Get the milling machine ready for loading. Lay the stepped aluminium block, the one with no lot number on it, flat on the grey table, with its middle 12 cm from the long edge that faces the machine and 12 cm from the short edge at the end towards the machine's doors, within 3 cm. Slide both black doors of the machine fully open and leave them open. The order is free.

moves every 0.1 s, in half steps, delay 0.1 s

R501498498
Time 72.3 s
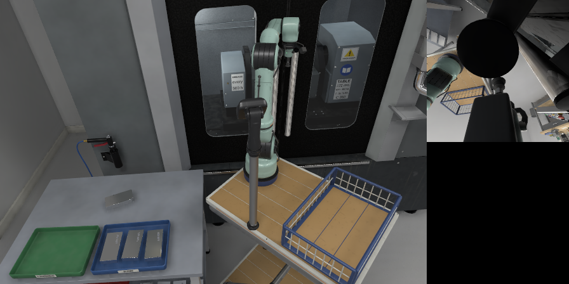C537 R581659613501600500569500572040e538612529

R501498498503500503500
R499498497507500505500
R500498496509500508500
R502498496510500511500
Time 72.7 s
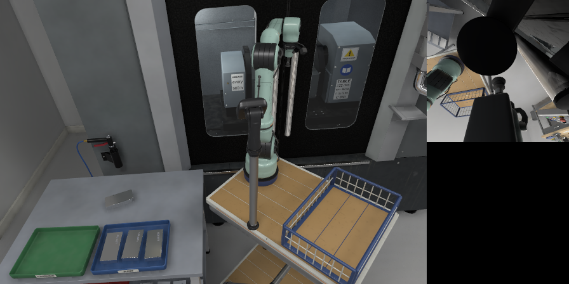C537 R581659613497600504569500572040e538612528

R501498498511500514500
R500500500515500515500
R500500500517498516500
R500500500516498518500
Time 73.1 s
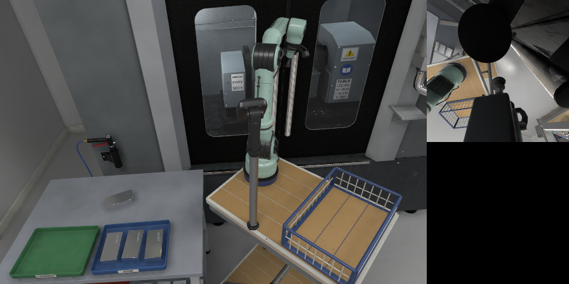C537 R581660613485598514569500572040e538612527

R500502500517500521500
R499502502519500521500
R498502504521500522500
R498504505521498522500
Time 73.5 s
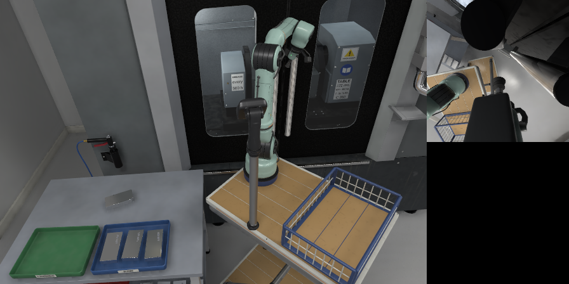C537 R580661614470591527569501573040e539612526

R499506506523498523500
R499506506523500523500
R498504505522500525500
R495504507524498526500
